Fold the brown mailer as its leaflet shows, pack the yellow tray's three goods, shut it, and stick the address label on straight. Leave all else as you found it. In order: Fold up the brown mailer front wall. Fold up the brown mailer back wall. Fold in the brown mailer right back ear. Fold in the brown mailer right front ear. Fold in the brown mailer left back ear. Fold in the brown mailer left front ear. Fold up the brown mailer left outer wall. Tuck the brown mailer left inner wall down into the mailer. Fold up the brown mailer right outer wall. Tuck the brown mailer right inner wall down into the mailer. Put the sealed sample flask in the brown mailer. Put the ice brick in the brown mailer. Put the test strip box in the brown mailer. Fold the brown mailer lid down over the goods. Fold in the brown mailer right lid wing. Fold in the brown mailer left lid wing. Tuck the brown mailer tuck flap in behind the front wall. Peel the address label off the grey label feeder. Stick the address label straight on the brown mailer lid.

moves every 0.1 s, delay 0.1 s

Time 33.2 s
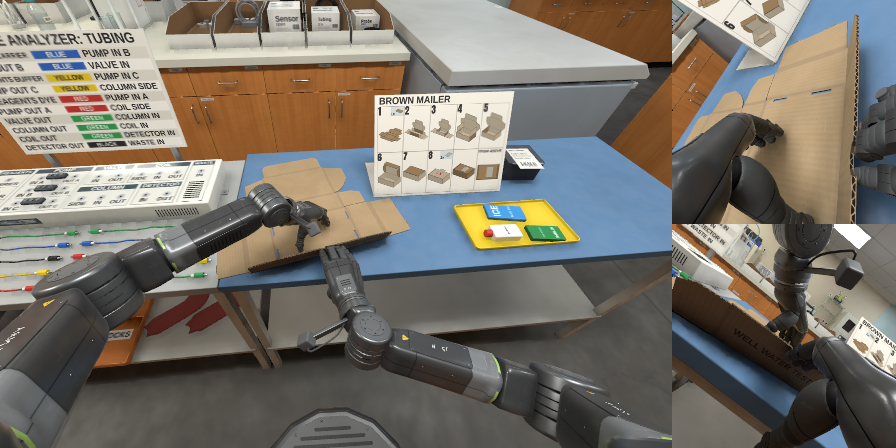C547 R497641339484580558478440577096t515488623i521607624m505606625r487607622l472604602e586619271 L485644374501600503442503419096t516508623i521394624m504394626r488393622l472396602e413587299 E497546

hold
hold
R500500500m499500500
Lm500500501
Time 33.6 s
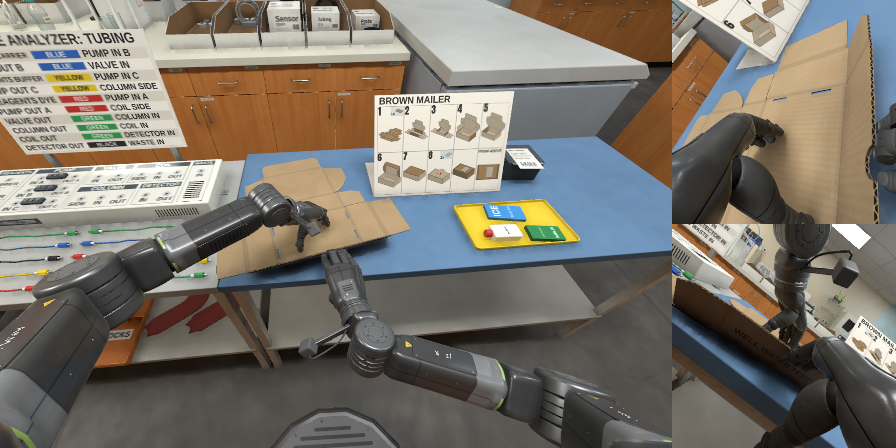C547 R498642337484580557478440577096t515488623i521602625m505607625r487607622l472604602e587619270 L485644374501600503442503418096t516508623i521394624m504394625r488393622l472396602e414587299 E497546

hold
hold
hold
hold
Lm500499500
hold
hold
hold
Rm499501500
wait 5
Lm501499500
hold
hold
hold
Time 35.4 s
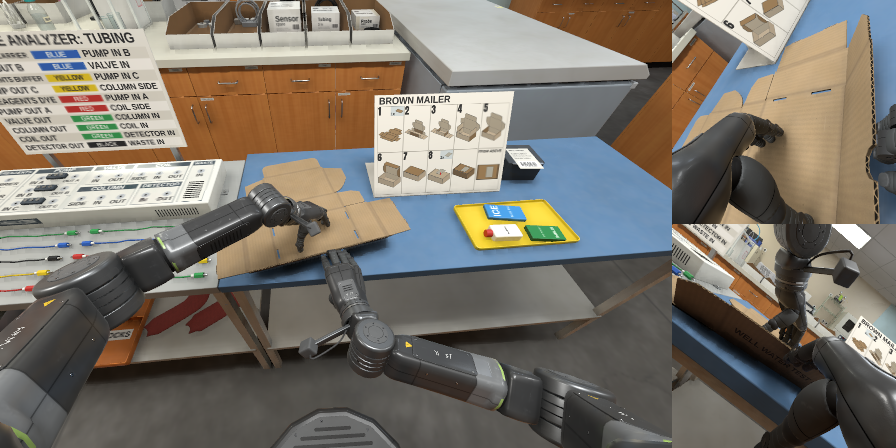C547 R498642337484580558478440577096t515488623i521602626m504606625r487607622l472604602e587619270 L485644374501600503442503419096t516508623i521394624m504394625r488393622l472396602e414587299 E497546

hold
Rm500501500
hold
hold
Lt500501500
Lm500499500
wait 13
Lm500499501
hold
hold
Rm499502500
hold
hold
hold
hold
Rm500501499
Lm501498500
hold
Rm500501500
hold
hold
hold
hold
hold
Lm500498499
Rm499500500
hold
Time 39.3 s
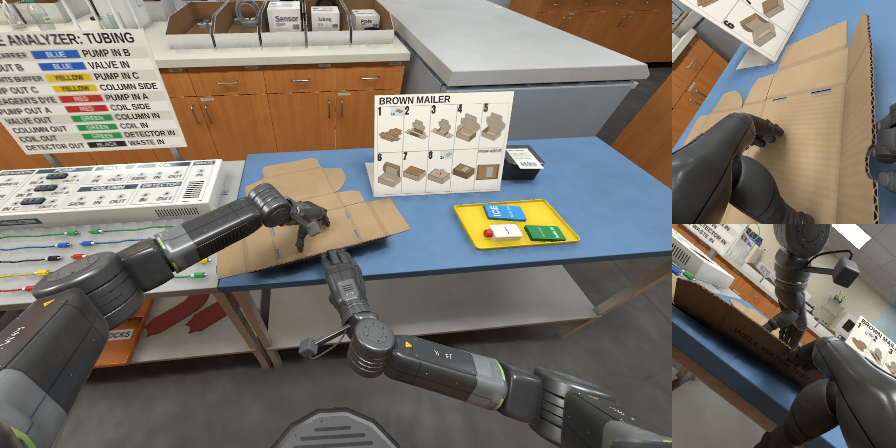C547 R498642337484580557478440577096t515488623i521602626m504607625r487607622l472604602e587619270 L485644374501600503442503419096t516508623i521394624m504393625r488393622l472396602e414587299 E497546

Lm500499500
Rm500501500
hold
hold
Lm500500501
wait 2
R500501498
R501502496 Lm500500501
R502504493
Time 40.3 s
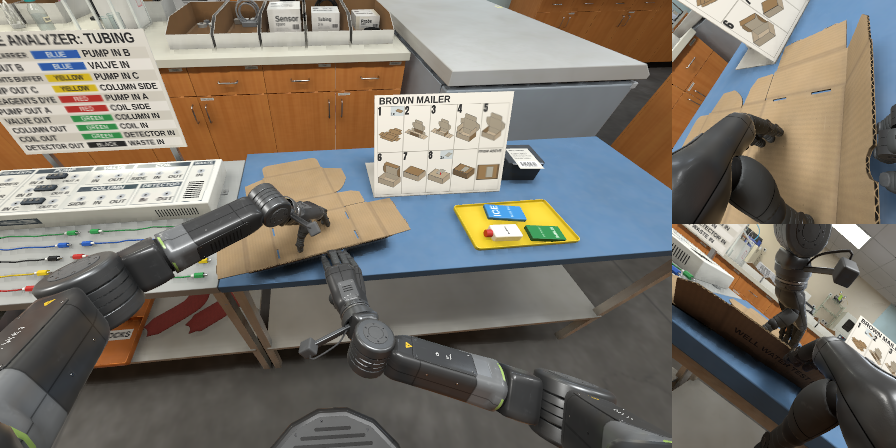C547 R498642337484580557478440577096t515488623i521602626m504607625r487607622l472604602e587620269 L485644374501600503442503419096t516508623i521394624m504393625r488393622l472396602e414587299 E497546

R503506490
R503506490
R503505492m500499500 Lt501500500
R502503495
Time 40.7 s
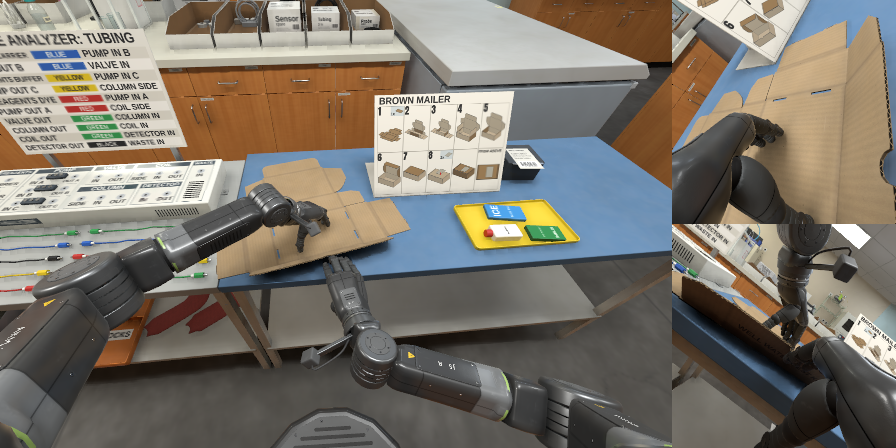C547 R499645333484580557478440577096t515488623i521602626m504607625r487607622l472604602e589620266 L485644374501600503442503419096t516508623i521394624m504393625r488393622l472396602e414587299 E497546

hold
hold
hold
hold
hold
hold
hold
hold
hold
hold
Lm500501500
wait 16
Lm500501501
L500499500500500500500
L499498501
L499497503499502500500t500501500
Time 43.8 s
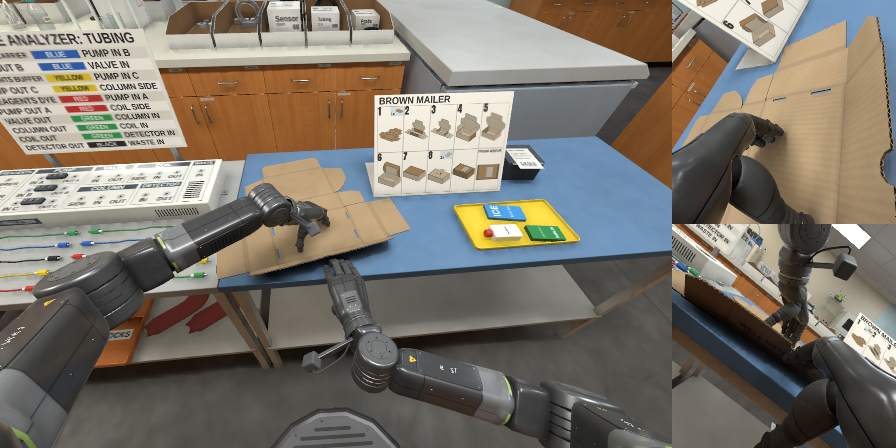C547 R499645333484580557478440577096t515488623i521602626m504606625r487607622l472604602e589620266 L485644374501600503442503419096t516508623i521394624m504393625r488393622l472396602e414587299 E497546

L497497509498506501500t499503500
L495497515499511501500t499504500
L493498519499514500500
L491498519500515500500m500499499
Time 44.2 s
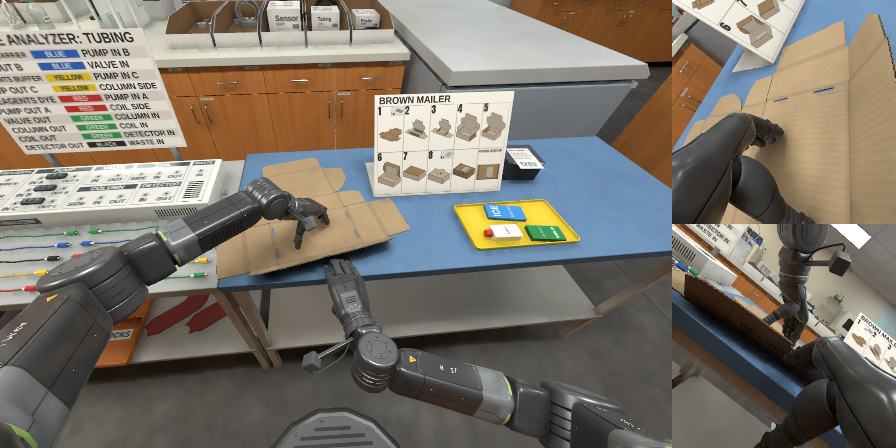C547 R499645332484580557478440577096t515488623i521602626m504606625r487607622l472604602e589620265 L483644378500600501434501425096t516512623i521394624m504394626r488393622l472396602e417585301 E497546

L491498517500515500500
L492499512500514500500
L496502507500510500500
L498505502500505500500
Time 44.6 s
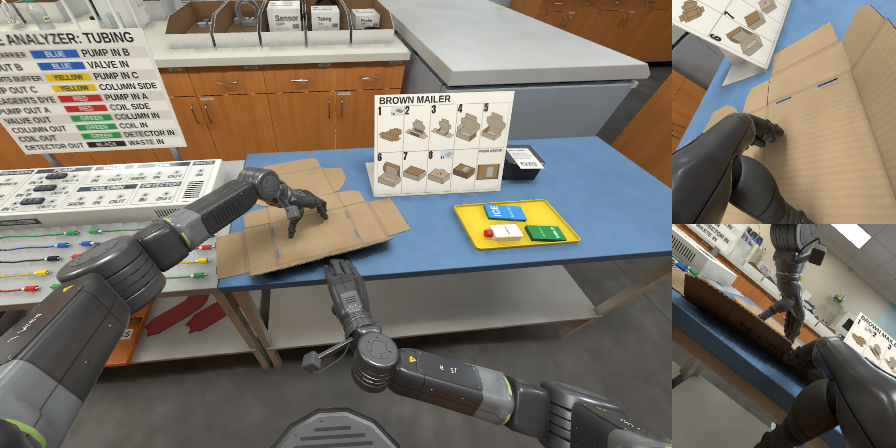C547 R499645332484580557478440577096t515488623i521602626m504606625r487607622l472604602e589620265 L480644384501600500421501439096t515512623i521394624m504393625r488393622l472396602e423583304 E497546

L500505499
hold
Lm500499501
hold
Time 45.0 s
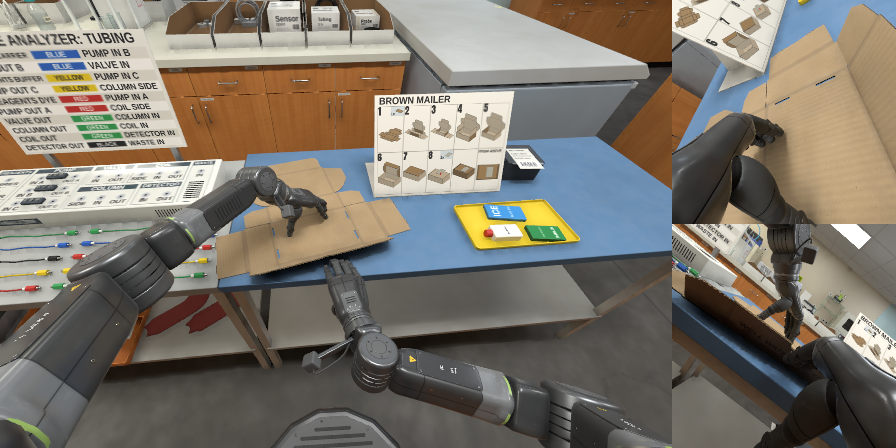C547 R499645333484580557478440577096t515488623i521602626m504606625r487607622l472604602e589620266 L480644385502600501419502441096t515512623i521394624m504394625r488393622l472396602e424584304 E497546

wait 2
L500506498
L500509498
L500511498m500498501
L499512498
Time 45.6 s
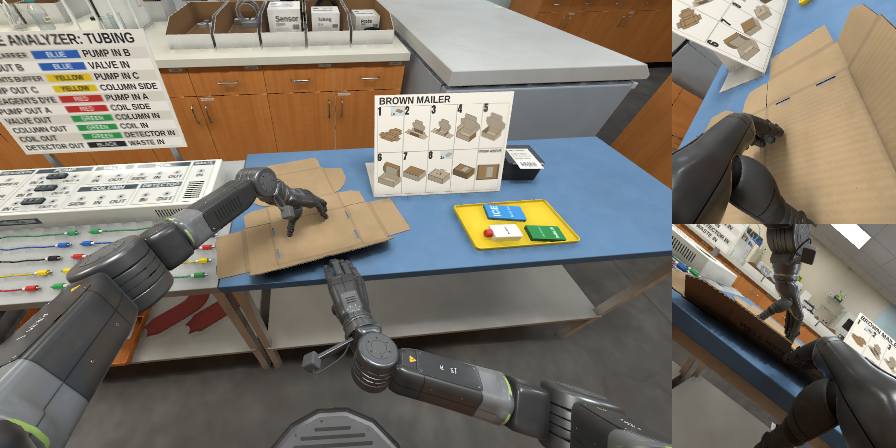C547 R499645333484580557478440577096t515488623i521602626m504606625r487607622l472604602e589620266 L480644385503600502419503441096t515513623i521394624m504395625r488393622l472396602e424584304 E497546

L499513498m500497501
L499514498
Lt500499501
L499515498m500496501
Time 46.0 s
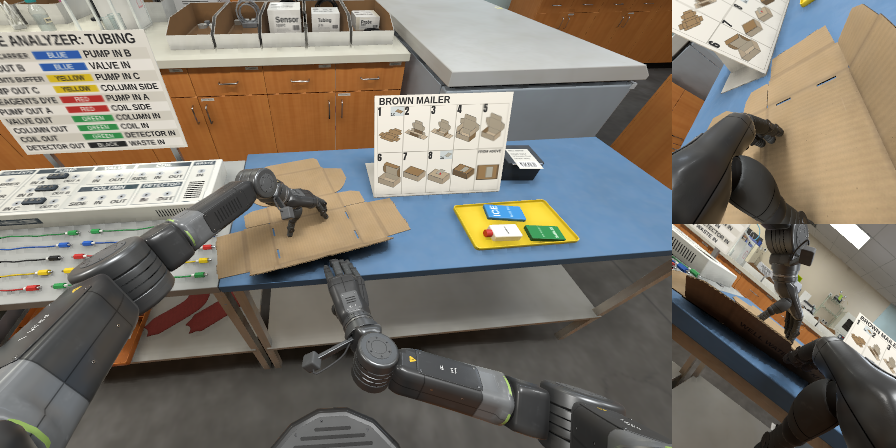C547 R499645333484580558478440577096t515488623i521602626m504606625r487607622l472604602e589620266 L480644386503600503419504441096t515513622i521394624m504395625r488393622l472396602e424585305 E497546

hold
Lt499498500m500495500
hold
Lm499494500
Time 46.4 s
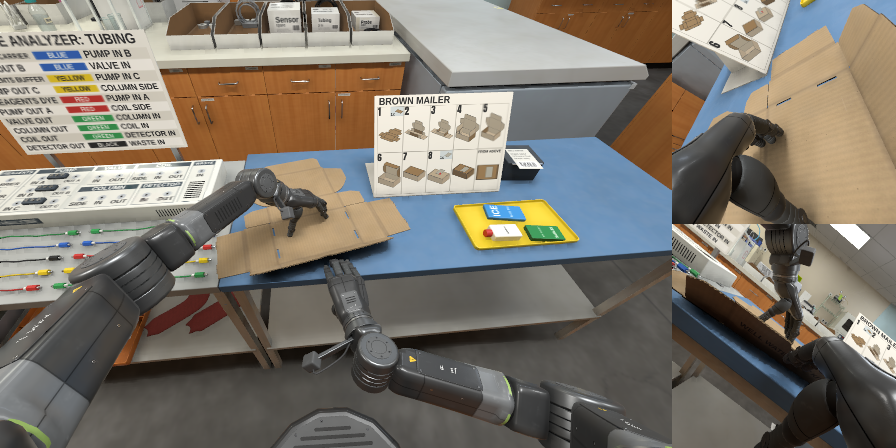C547 R499645333484580558478440577096t515488623i521602626m504606625r487607622l472604602e589620266 L480644386503600503419504441096t515513622i521394624m505395625r488393622l472396602e424585305 E497546

Lt500497501m499494501
Lm499494501
Lt499496501
L500514498t499496501m499493501
Lt499495501
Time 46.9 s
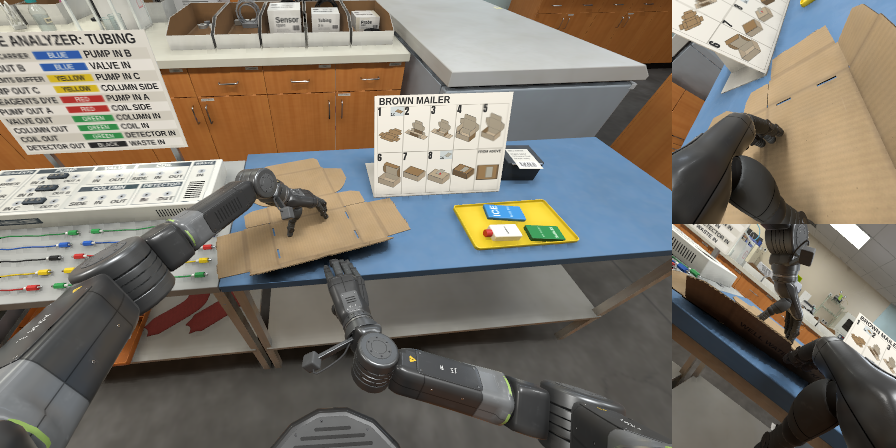C547 R499645333484580558478440577096t515488623i521602626m504606625r487607622l472604602e589620267 L480644386503600503419504441096t515513622i521394624m504395625r488393622l472396602e424585305 E497546

R502501503500499500500 L500514498m498493500
R504502505500498500500 L500513498497501503500t500495501m498493500
R507503508500495500500
R508503511499492500500 Lm499497500
R510503513499490500500 Lt499496500
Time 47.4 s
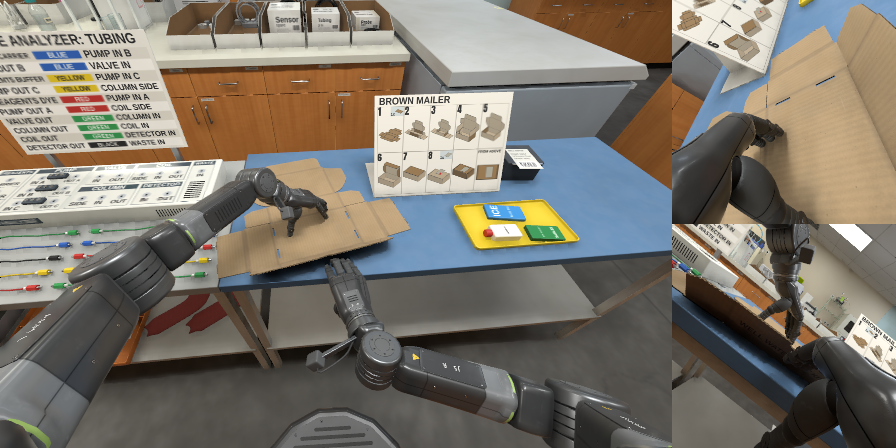C547 R501646335482580557474440576096t515488623i521602626m504606625r487607622l472604602e593618268 L480644386503600503419504442096t516512623i521394624m504391626r488393622l472396602e424584305 E497546

R509502513499489500500 Lm499498500
R507499513499492500500 Lm500499500
R503494513497496499500 Lt499495501
R501490513495499498500m500501500 Lm500501501
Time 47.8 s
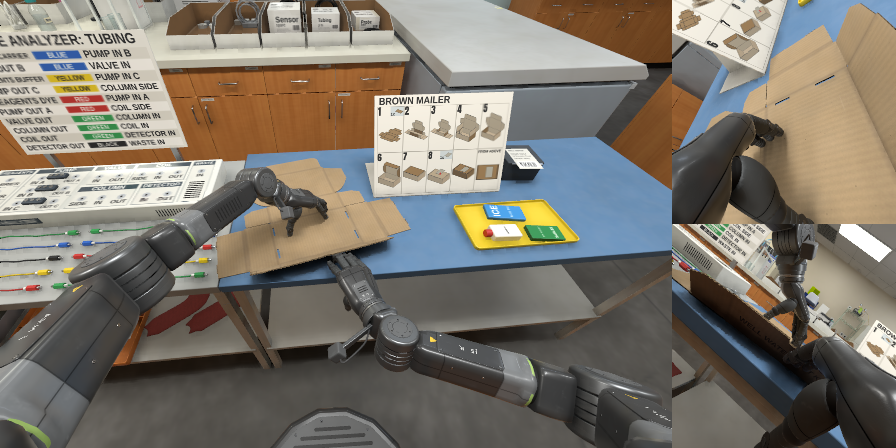C547 R503646338475581554465441573096t515488623i521602626m504606625r487607622l472604602e598613270 L480644386502600502419503442096t515512622i521394624m503390625r488393622l472396602e424584305 E497546

R499487512495500498500 Lm500502501
R499487512494500498500 Lm500502501
R499487513493500497500m500503499 Lm500503501
R499488515492500496500 Lm500504501
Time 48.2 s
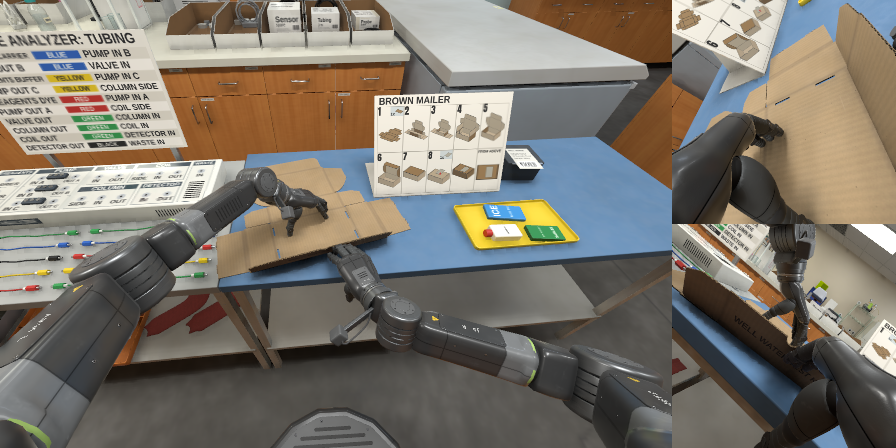C547 R503641343477585547463448577096t515488623i521602626m504604626r487607622l472604602e598609279 L480644386502600502419503441096t515512622i521394624m503390624r488393622l472396602e424584305 E497546

R499490515492500496500e496484525 Lm501504502
R498491516491500496500m499504499 Lm501505502
R498491517490500495500m499504499
R497492518490500495500m499504499 Lm501506502
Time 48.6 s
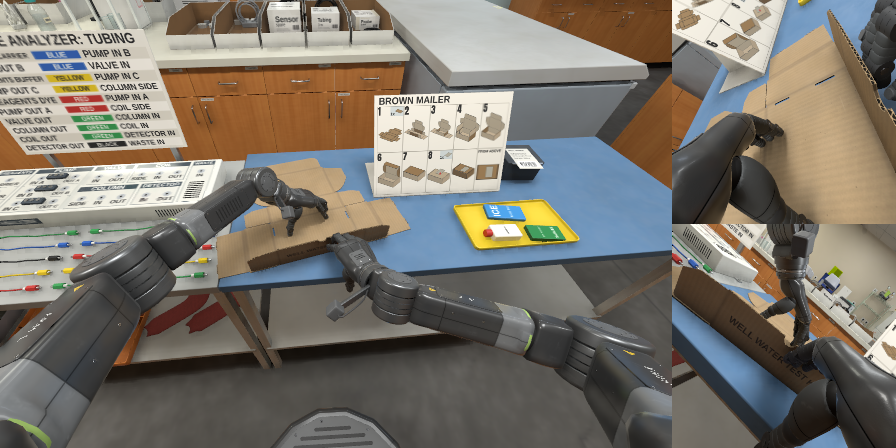C547 R502638347482591537460459582096t515488623i521602626m504605625r488605622l472604602e596602288 L480644386502600502419503441096t515512622i521394624m503390624r488393622l472396602e424584305 E497546

R496495518491500495500 Lm501507502
R496497518491501496500m499504499r499503499
R496499518492501496500r499504499 Lm501508503
R496500517493500496500m499505500r499505499 Lm502509503
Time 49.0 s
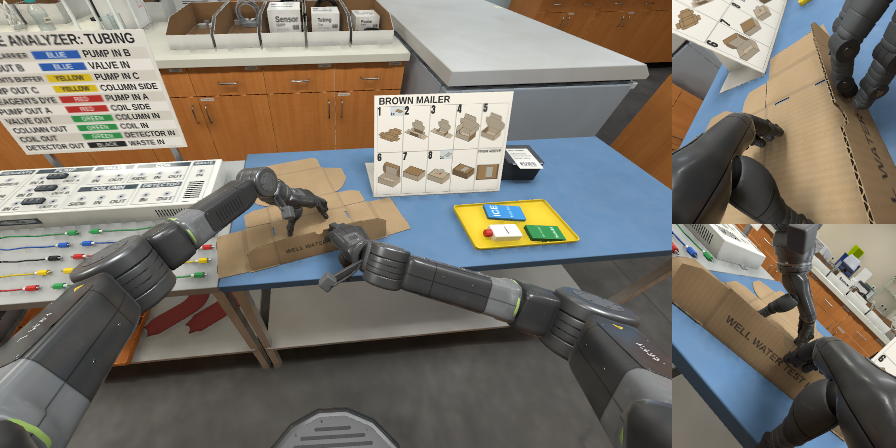C547 R501636353488596525458472586096t515488623i521602626m504605625r488604622l472604602e591598296 L480644386502600502419503441096t515512622i521394624m503390624r488393622l472396602e424584305 E497546

R497502514494500497500
R498502509r499505499 Lm502510502
Rm500505499r500503499
R500501502499500500500 Lm502511502
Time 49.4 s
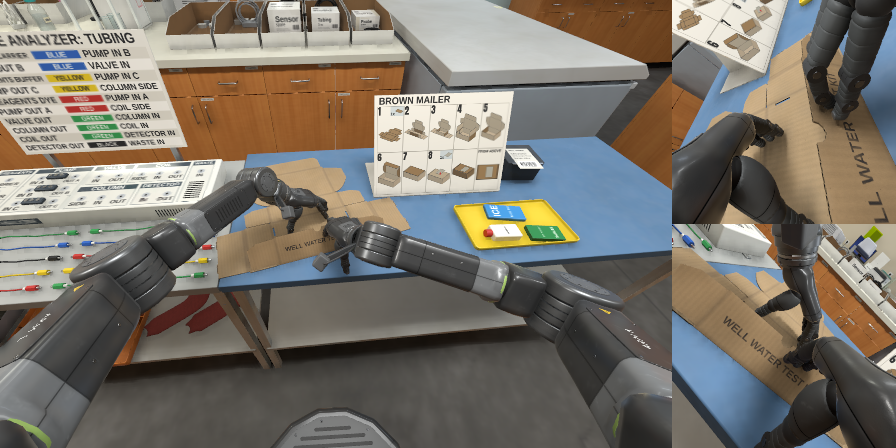C547 R500636357491598519457479588096t515488623i521602626m503606626r487608622l472604602e588596299 L481644386503600502419503441096t516512622i521394624m504391625r488393622l472396602e424584305 E497546

Rr500501499
Lt498495501m502512503
hold
Rr500498501
Rm501505499 Lm502512502
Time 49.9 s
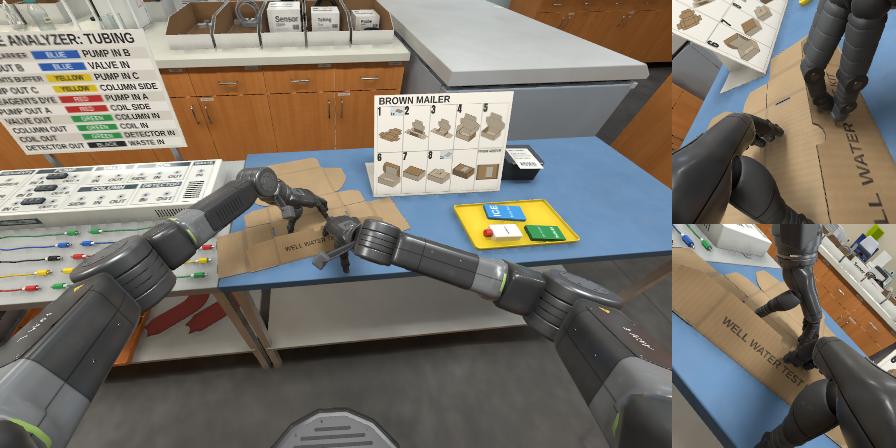C547 R500636357491598518457480588096t515488623i521602626m504606625r487608621l472604602e588596299 L481644386503600503419504441096t515512622i521394624m504392625r488393622l472396602e424584305 E497546

Lm502513502
hold
Lt498494501
hold
Lm502513502
Lm502514502
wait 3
R501501497502500500500 Lm502515502
R502501493505500501500
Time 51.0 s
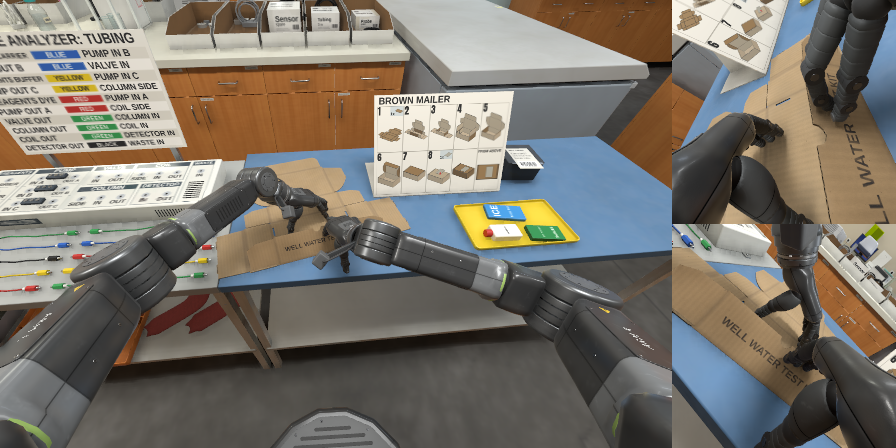C547 R500636356491598519457479588096t515488623i521602626m504606625r487607622l472604602e588596298 L481644386503600503419504441096t515512622i521394624m504392625r488393622l472396602e424584304 E497546

R504501487507500503500m500505499
R505501483509500504500m500504499
R505504481510500505500e515512479
R504507481510500505500
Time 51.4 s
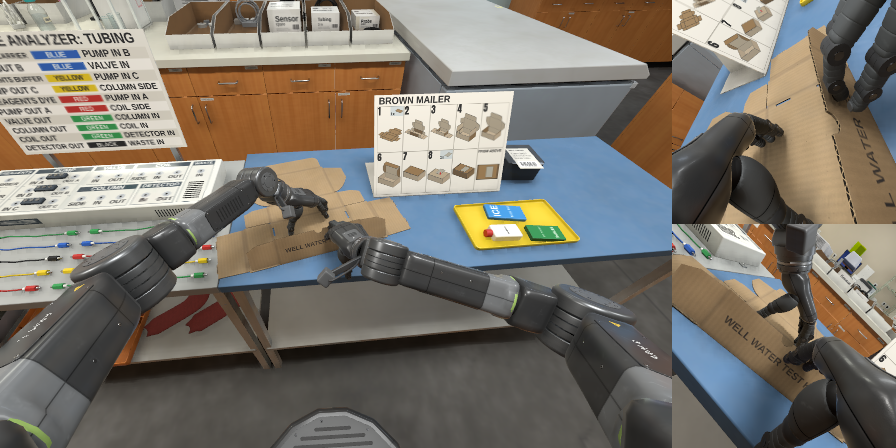C547 R502636351487594530459467585096t515488623i521602625m504610624r487607622l472604602e593600292 L481644386503600503419504441096t515512622i521394624m504393625r488393622l472396602e424584304 E497546

R504506481508500504500m500501500
R504503482505500502500m500499500 Lt499495501
R504499485502500501500 Lm502515502
R503498489m500498500 Lm502515503
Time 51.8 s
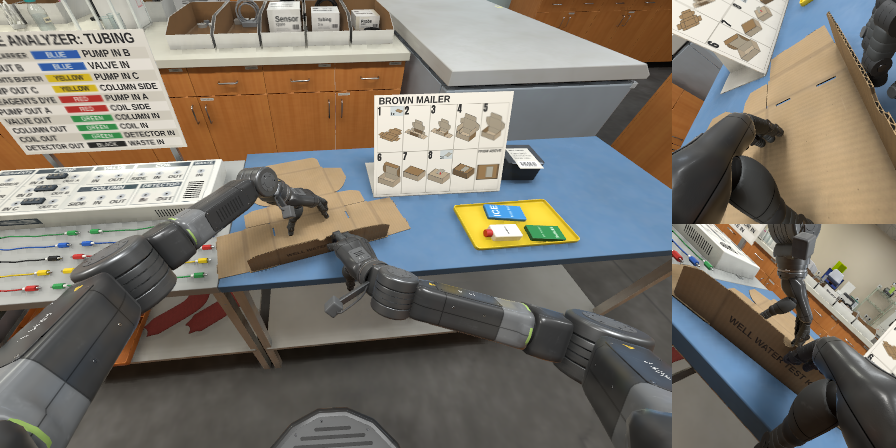C547 R503637345483591538460459582096t515488623i521602625m504609624r487607622l472604602e597603286 L481644386503600503419504441096t515512622i521394624m504393625r488393622l472396602e424584304 E497546

R502498494m500498501
Rm500498501
hold
Rm500499500
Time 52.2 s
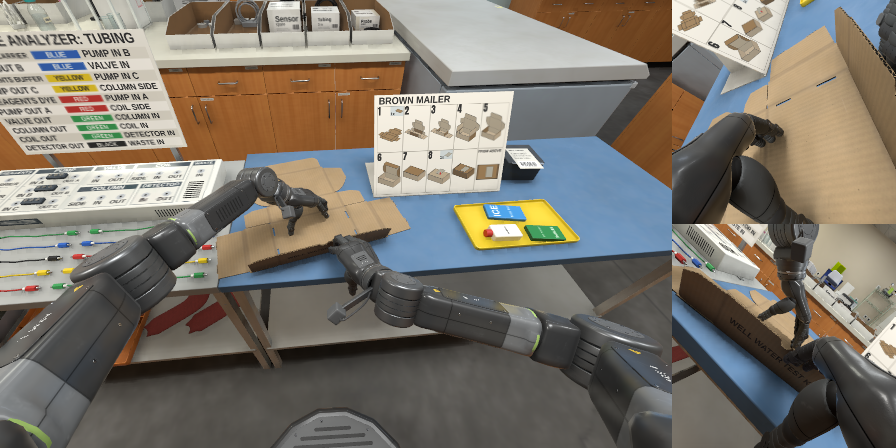C547 R504637343483591538460459582096t515488623i521602625m504607625r487607622l472604602e598604284 L481644386503600503419504441096t515512622i521394624m504394626r488393622l472396602e424584304 E497546

hold
Lt500495501m501515502
hold
R499500501
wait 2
R499500501
hold
Rr501500500
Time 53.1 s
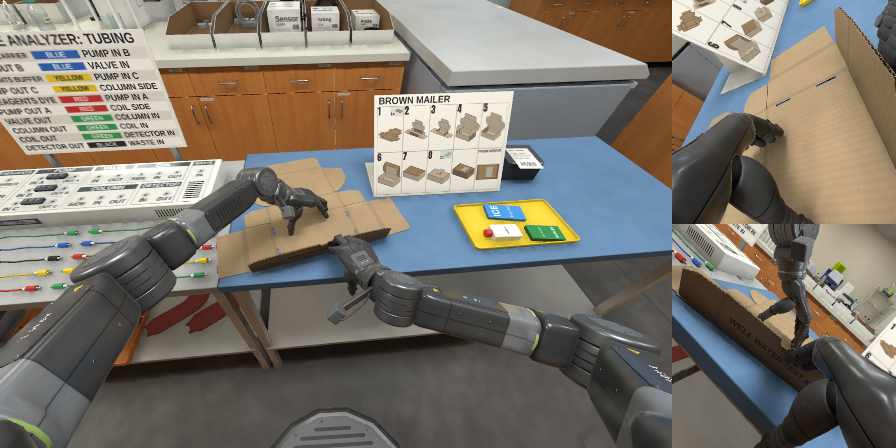C547 R504637343483591538460459582096t515488623i521602625m504606625r488607622l472604602e598604284 L481644386503600503419504441096t515512622i521394624m504394625r488393622l472396602e424584304 E497546

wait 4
Rr499500500
Rm500501500 Lm502515501
hold
Lt501495501
Lm501513502
hold
Lm501512502
hold
hold
Lm501512502
Lm501511502
hold
hold
Lm500510503
hold
hold
hold
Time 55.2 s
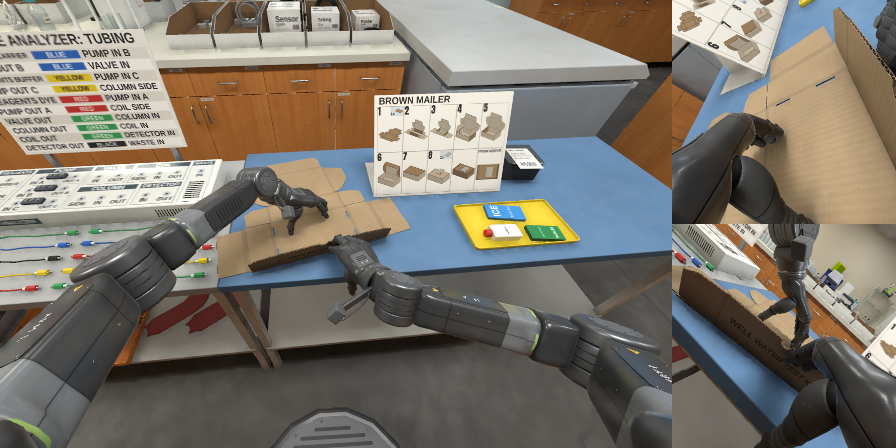C547 R504637343483591538460459582096t515488623i521602625m504607625r487607622l472604602e598604284 L481644386503600503419504442096t515511622i521394624m504395626r488393622l472396602e424584304 E497546

Lm500509502
hold
Lt502496501
hold
Lm500508501
hold
Rm501500500
Lm500507502
hold
Rm499500500
Rm499500500
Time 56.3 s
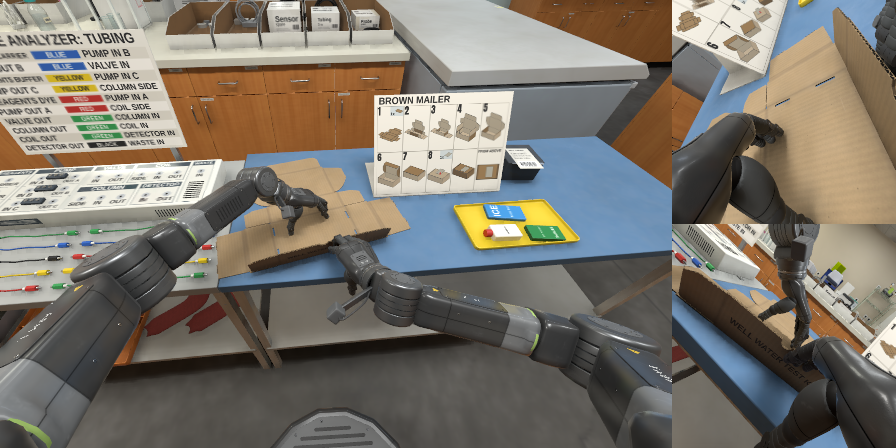C547 R504637343483591538460459582096t515488623i521602625m505606625r487607622l472604602e598604284 L481644386503600503419504442096t515511622i521394624m504395625r488393622l472396602e424584305 E497546

hold
Lm500507502
Lm500506502
hold
Lt503497501
hold
hold
Lm500505502
hold
hold
hold
hold
Lt503497501m500504501
hold
hold
hold
Lm500503502
hold
hold
hold
hold
hold
Lm500503501
hold
hold
Lm500502501
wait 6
Lm500502502
hold
hold
hold
hold
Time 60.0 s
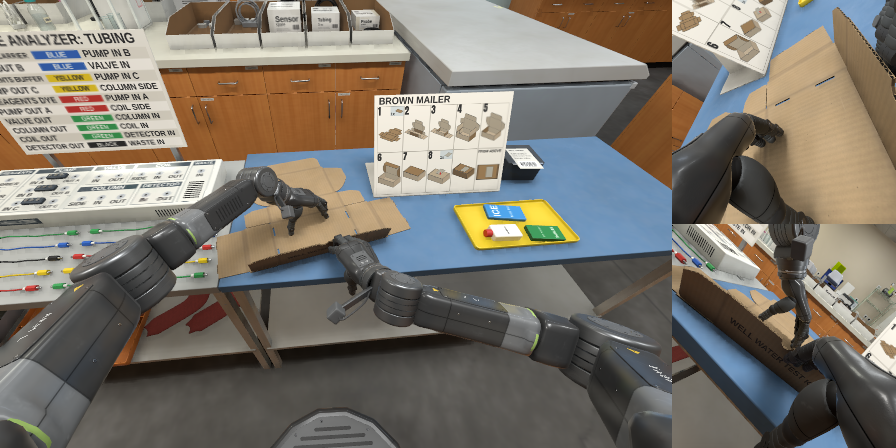C547 R504637343483591538460459582096t515488623i521602625m504606625r487607622l472604602e598604284 L481644386503600503419504442096t515510623i521394624m504394626r488393622l472396602e424584305 E497546

Lm499501501
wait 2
R500501504499498500500
R501501507498496500500 Lt504498501
R502501513497495499500
R501499517496495498500
R499497519494496497500
